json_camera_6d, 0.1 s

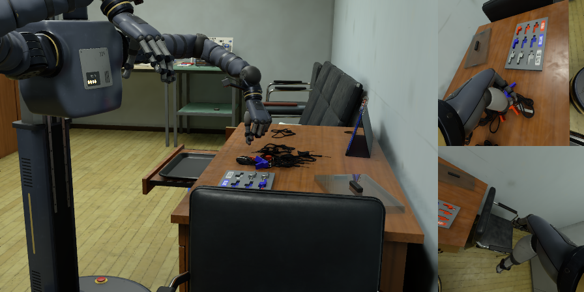R -156 -156 1104, -1 97 24, 89 12 -45, 96, tips 15 -12 123, 21 106 124, 4 106 125, -13 107 122, -28 104 102. L 102 -18 1677, -20 93 31, -45 -37 81, 0, tips 15 -39 124, 17 -50 125, 6 -45 65, -10 -42 58, -22 -41 53. Base. Camera 1234, 1 -97 -24
{"right": {"position": [-0.156, -0.156, 1.104], "rotation": [0.463, -0.211, 0.861, 0.886, 0.119, -0.448], "gripper": 0.096, "thumb": [0.015, -0.012, 0.123], "index": [0.021, 0.106, 0.124], "middle": [0.004, 0.106, 0.125], "ring": [-0.013, 0.107, 0.122], "little": [-0.028, 0.104, 0.102]}, "left": {"position": [0.102, -0.018, 1.677], "rotation": [-0.870, -0.022, -0.492, -0.450, -0.371, 0.812], "gripper": 0.000, "thumb": [0.015, -0.039, 0.124], "index": [0.017, -0.050, 0.125], "middle": [0.006, -0.045, 0.065], "ring": [-0.010, -0.042, 0.058], "little": [-0.022, -0.041, 0.053]}, "base": [0.000, 0.000, 0.000]}

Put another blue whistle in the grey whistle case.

{"right": {"position": [-0.156, -0.156, 1.104], "rotation": [0.463, -0.211, 0.861, 0.886, 0.119, -0.448], "gripper": 0.096, "thumb": [0.015, -0.012, 0.123], "index": [0.021, 0.106, 0.124], "middle": [0.004, 0.106, 0.125], "ring": [-0.013, 0.107, 0.122], "little": [-0.028, 0.104, 0.102]}, "left": {"position": [0.106, -0.015, 1.672], "rotation": [-0.976, -0.109, -0.186, -0.141, -0.333, 0.932], "gripper": 0.000, "thumb": [0.016, -0.045, 0.122], "index": [0.018, -0.045, 0.123], "middle": [0.006, -0.045, 0.065], "ring": [-0.011, -0.042, 0.058], "little": [-0.021, -0.041, 0.053]}, "base": [0.000, 0.000, 0.000]}
